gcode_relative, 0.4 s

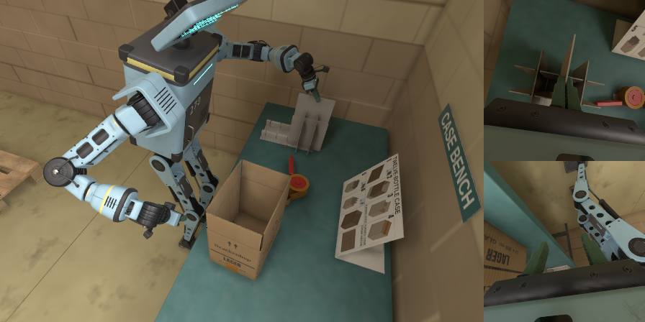R 140 -376 107, 5 57 -82, -100 9 0, 60. L 557 385 289, 53 1 -85, 0 -100 -1, 2. Base. Camera 554 -892 1070, -20 67 -72, 95 32 4

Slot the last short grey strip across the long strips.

T2 G91 G1 X0.4 Y0.4 Z-6.2 A0.0 B0.0 C0.0 S0.0
